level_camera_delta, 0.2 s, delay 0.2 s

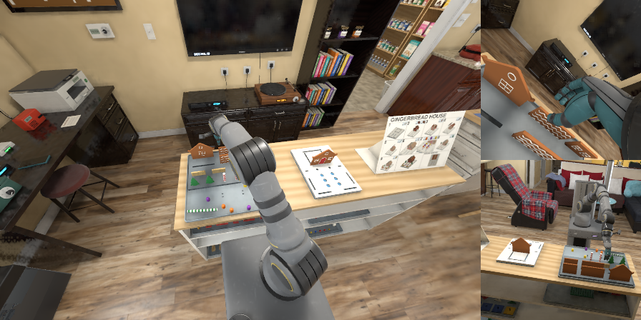R -111 560 614, -1 100 4, -15 -4 99, 29, tips 13 19 105, 20 60 105, 5 60 106. Base. Camera 1554, 0 76 65, 100 0 0

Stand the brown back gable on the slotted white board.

R402501505501499500499t500499500i500500500m500500500
